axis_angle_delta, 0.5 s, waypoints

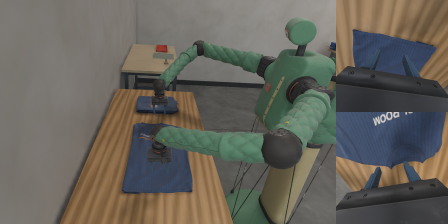R 778 -262 128, -5 0 -100, 100 -1 -5, 62. L 786 327 129, -5 0 -100, 100 -1 -5, 62. Base. Camera 835 1176 910, -7 -88 -47, -100 5 6

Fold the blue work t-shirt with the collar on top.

right position: -8.8 0.6 -3.8; rotation: 0.04 -1.00 -0.02 2.5
left position: -8.9 -0.4 -3.8; rotation: 0.04 -1.00 0.03 2.5
